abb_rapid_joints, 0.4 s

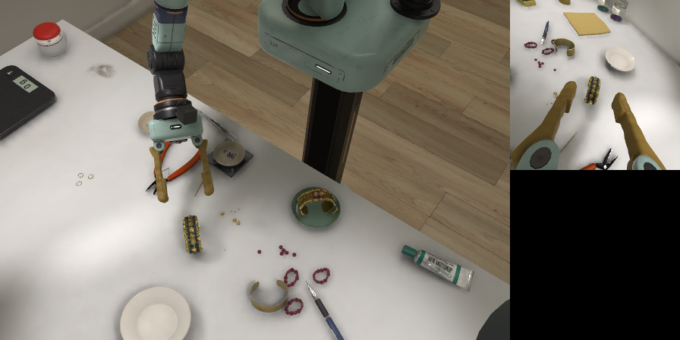R joints 27 65 102 95 53 16, 435 11 849, 53 62 -58, 76 -65 0, 60. Torso joints 744. Camera 735 391 1525, -48 -37 -80, -62 79 1
MoveAbsJ [26.5,65.3,101.7,94.8,52.7,15.6], vmax, fine, tool0;
g_MoveTo 60.0;
Set_torso [743.8];

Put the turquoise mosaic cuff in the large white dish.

MoveAbsJ [23.7,73.5,93.9,98.1,52.1,14.9], vmax, fine, tool0;
